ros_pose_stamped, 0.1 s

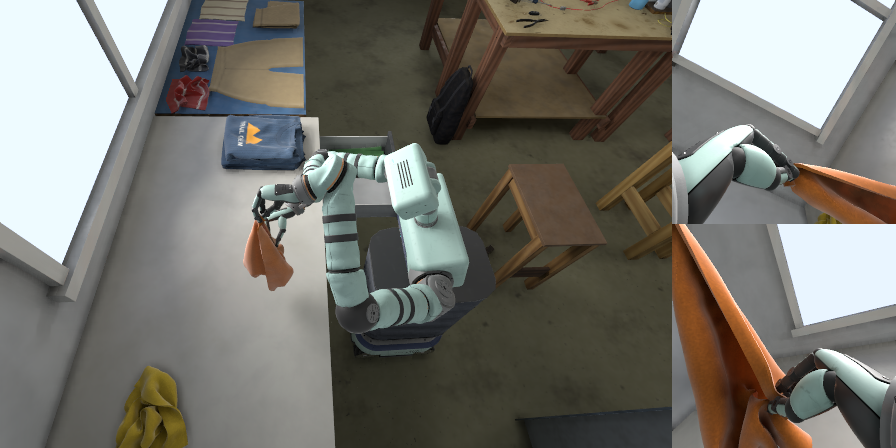R 556 38 1052, 14 89 -44, 99 -12 6, 2, tips 11 27 105, 18 41 105, 2 43 106. L 556 91 1276, 44 22 -87, -90 10 -43, 0, tips 10 -38 103, 17 -34 102, 2 -41 106. Base. Camera 456 526 1932, -9 -53 -85, -100 7 6
right_pose: {position: {x: 0.5563, y: 0.0384, z: 1.0518}, orientation: {x: -0.627, y: -0.573, z: -0.412, w: 0.332}}
right_gripper: {position: 0.0022}
right_thumb: {thumb_x: 0.0110, thumb_y: 0.0272, thumb_z: 0.1051}
right_index: {index_x: 0.0176, index_y: 0.0406, index_z: 0.1049}
right_middle: {middle_x: 0.0016, middle_y: 0.0432, middle_z: 0.1060}
left_pose: {position: {x: 0.5558, y: 0.0907, z: 1.2764}, orientation: {x: -0.667, y: 0.700, z: -0.073, w: 0.243}}
left_gripper: {position: 0.0000}
left_thumb: {thumb_x: 0.0103, thumb_y: -0.0381, thumb_z: 0.1035}
left_index: {index_x: 0.0172, index_y: -0.0343, index_z: 0.1023}
left_middle: {middle_x: 0.0024, middle_y: -0.0408, middle_z: 0.1065}
base: {forward: 0.0000, left: 0.0000, turn_left: 0.000}

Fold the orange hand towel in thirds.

right_pose: {position: {x: 0.5566, y: 0.0413, z: 1.0525}, orientation: {x: -0.626, y: -0.572, z: -0.412, w: 0.332}}
right_gripper: {position: 0.0170}
right_thumb: {thumb_x: 0.0131, thumb_y: 0.0223, thumb_z: 0.1046}
right_index: {index_x: 0.0177, index_y: 0.0569, index_z: 0.1059}
right_middle: {middle_x: 0.0033, middle_y: 0.0555, middle_z: 0.1054}
left_pose: {position: {x: 0.5555, y: 0.0906, z: 1.2771}, orientation: {x: -0.667, y: 0.700, z: -0.073, w: 0.244}}
left_gripper: {position: 0.0004}
left_thumb: {thumb_x: 0.0176, thumb_y: -0.0700, thumb_z: 0.0837}
left_index: {index_x: 0.0135, index_y: -0.0164, index_z: 0.0902}
left_middle: {middle_x: 0.0052, middle_y: -0.0258, middle_z: 0.0973}
